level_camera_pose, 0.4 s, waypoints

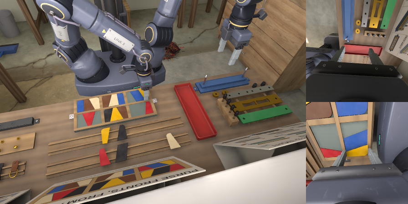R -26 656 601, 0 100 0, -26 0 96, 68. L 292 442 603, 0 100 0, 26 0 -97, 75. Camera 674, 2 77 64, 100 -2 0
R493664400500600500474500596068 L573610401500600500526500403075

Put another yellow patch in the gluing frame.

R494665400501600500474500596065
